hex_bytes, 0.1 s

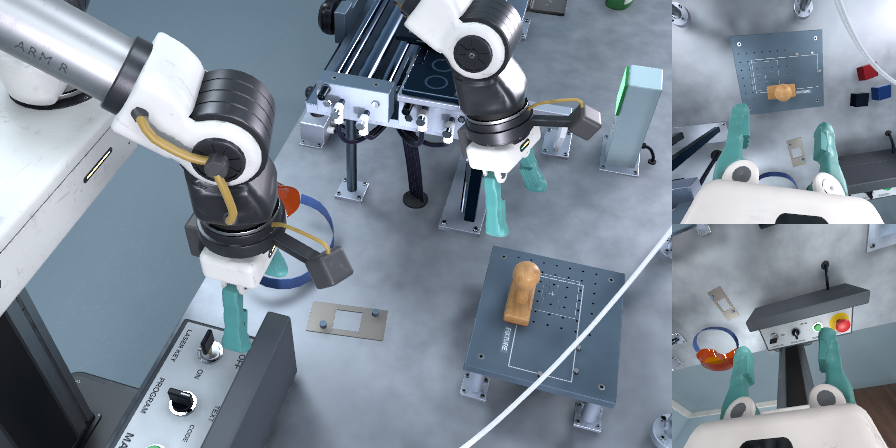R -86 503 396, 0 100 0, -32 0 -95, 72. L 182 556 565, 27 94 -21, -62 0 -78, 72. Camera 1566, -2 72 70, 100 3 0

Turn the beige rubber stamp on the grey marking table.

done
